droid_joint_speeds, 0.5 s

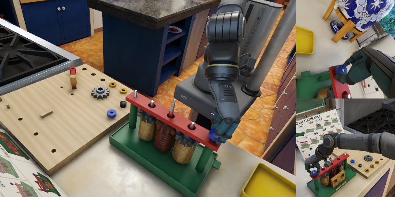R joints -4 12 16 94 17 42 -35, 501 205 165, 0 -1 -100, 72 70 -1, 14, tips 14 20 105, 12 57 105, 6 38 53. Torso joints 532. Base. Camera 846 267 471, -63 -48 -61, -67 74 11

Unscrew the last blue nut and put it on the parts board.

[0.17, 0.56, 0.22, -0.73, 0.10, 0.92, -1.20, 1.00, 0.000, 0.000, 0.000, 0.000, 0.000, 0.000, 0.000, 0.000, 0.000, 0.000, 0.000, 0.000, 0.000]
